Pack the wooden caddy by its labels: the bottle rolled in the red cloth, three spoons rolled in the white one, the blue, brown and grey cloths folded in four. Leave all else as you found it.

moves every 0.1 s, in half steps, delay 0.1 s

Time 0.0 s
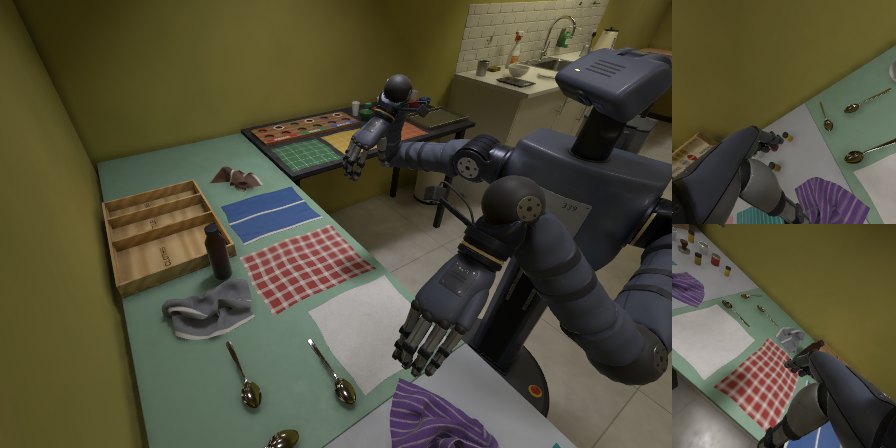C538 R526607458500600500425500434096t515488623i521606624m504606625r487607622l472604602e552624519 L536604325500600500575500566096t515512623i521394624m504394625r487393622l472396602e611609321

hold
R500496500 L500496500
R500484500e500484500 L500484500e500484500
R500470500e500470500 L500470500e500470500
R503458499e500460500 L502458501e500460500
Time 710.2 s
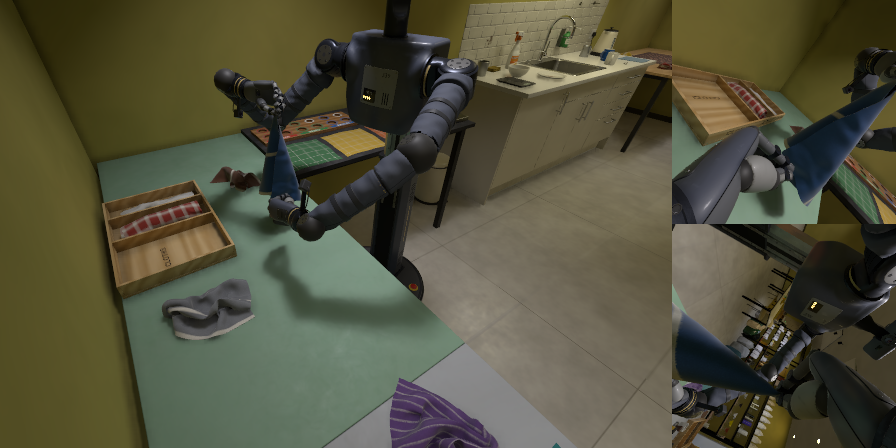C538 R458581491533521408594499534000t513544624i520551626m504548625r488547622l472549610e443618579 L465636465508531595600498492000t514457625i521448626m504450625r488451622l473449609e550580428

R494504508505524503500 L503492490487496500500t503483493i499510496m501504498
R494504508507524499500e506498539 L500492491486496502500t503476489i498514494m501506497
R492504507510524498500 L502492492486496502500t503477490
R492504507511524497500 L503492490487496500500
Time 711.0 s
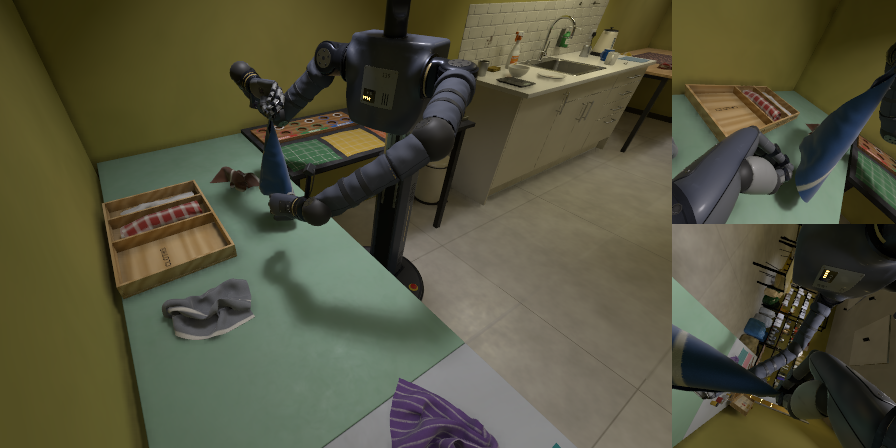C538 R453583494500536407600493498000t514545624i520551626m504548625r488547622l472549610e445616593 L466633460502549587600498499000t514454624i521448626m504450625r488450622l473447609e555569423

R493504505511522497500 L502490492487496500500t503489495i499509496m500504498
R493504505513522496500 L502492492487496500500t503488495i499510496
R493504505513524496500 L502492492488496501500t503485494i499511496
R494504503512524495500 L501492494488496501500t503482492i499512495m501505497
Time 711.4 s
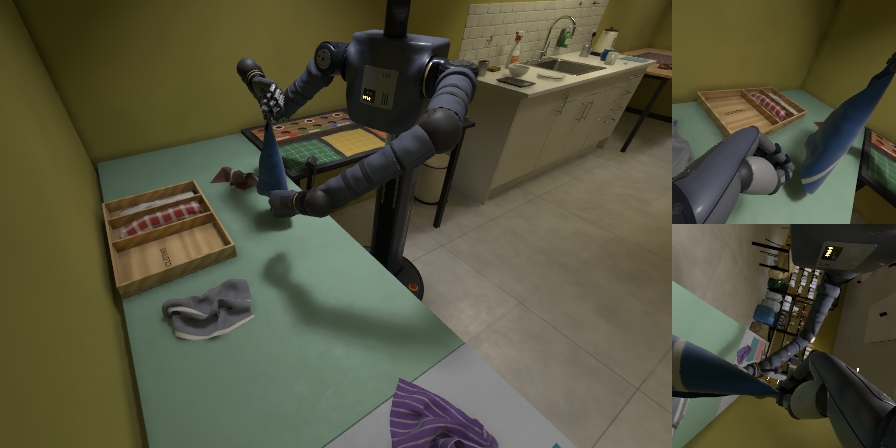C538 R451585495483546413597491477000t514545624i520552626m504548625r488547622l472549610e445614598 L466632458498558581600498503000t514454623i521448626m504450625r488450622l473447609e557564422

R494504503511522497500 L501490494488496501500t503484493i499512495m501505498
R494504503508518497500 L502492496489496499500t503485494i499511496
R496504503506514497500 L502494496491498500500t503484493i498511496
R497502501506510497500 L500496496t503486494i498510496m500504498
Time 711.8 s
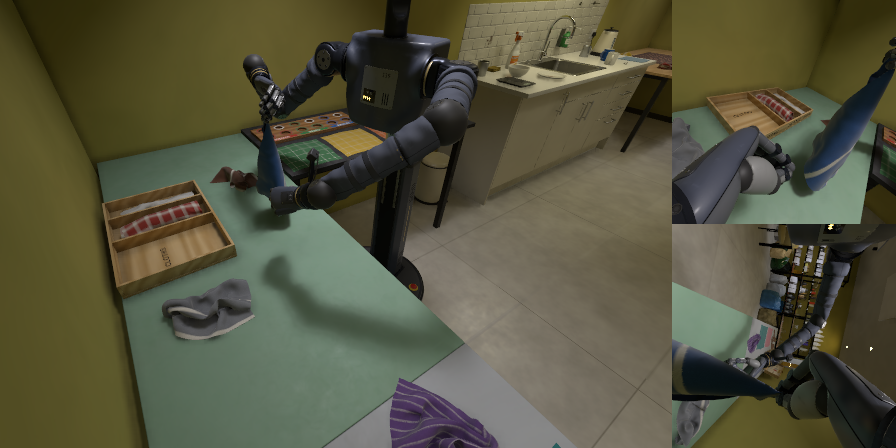C538 R449586496474551418593491465000t514545624i520552626m504548625r488547622l472549610e444611601 L466630457497564577600498506000t514454623i522448626m504450625r488450622l473447609e559559421

R499502502504506500500 L499498497497500501500t502489495i498509496
R500500500
L502500501t503486495i498510496
Lt503482492i498512495m500505497
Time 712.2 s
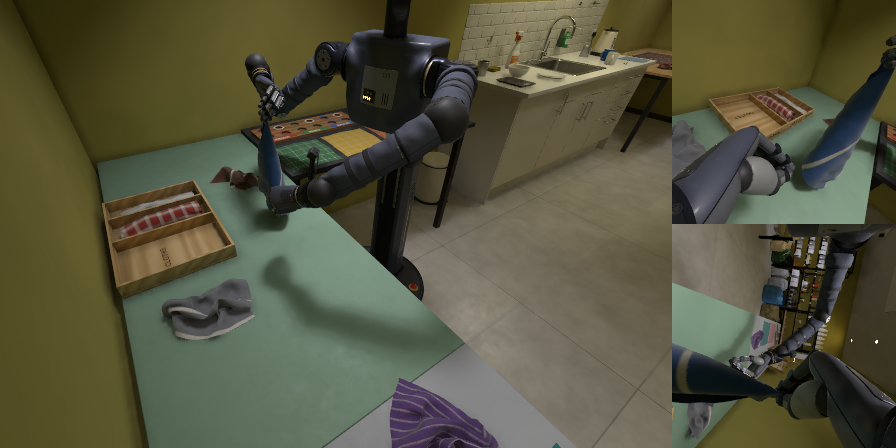C538 R449586496472553420592491462000t514545624i520552626m504548625r488547622l472549610e444610601 L466630457497565576600499506000t514454623i521448626m504450625r488450622l473447609e559558421

hold
Lt503486494i499511496m501504498
Lt503486494m501504498
hold
